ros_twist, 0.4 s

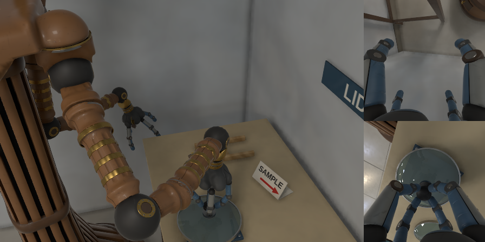R 412 -444 907, -11 0 -99, 82 -57 -9, 35, tips 0 -27 178, 26 1 178, 1 27 178, -28 1 178. L 503 346 702, 33 -10 -94, -85 -45 -25, 195, tips 0 110 179, 110 0 179, 0 -110 179, -110 0 179. Base. Camera -99 -1219 1911, 39 72 -57, 86 -50 -5

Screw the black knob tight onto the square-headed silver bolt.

right_twist: {linear: {x: -0.001, y: -0.004, z: -0.002}, angular: {x: 0.00, y: -0.01, z: -1.62}}
right_gripper: {position: 0.020}
right_thumb: {thumb_x: 0.000, thumb_y: 0.000, thumb_z: 0.000}
right_index: {index_x: 0.000, index_y: 0.000, index_z: 0.000}
right_middle: {middle_x: 0.000, middle_y: 0.000, middle_z: 0.000}
right_ring: {ring_x: 0.000, ring_y: 0.000, ring_z: 0.000}
left_twist: {linear: {x: 0.000, y: 0.000, z: 0.000}, angular: {x: 0.00, y: 0.00, z: 0.00}}
left_gripper: {position: 0.195}
left_thumb: {thumb_x: 0.000, thumb_y: 0.000, thumb_z: 0.000}
left_index: {index_x: 0.000, index_y: 0.000, index_z: 0.000}
left_middle: {middle_x: 0.000, middle_y: 0.000, middle_z: 0.000}
left_ring: {ring_x: 0.000, ring_y: 0.000, ring_z: 0.000}
cmd_vel: {linear: {x: 0.000, y: 0.000}, angular: {z: 0.000}}
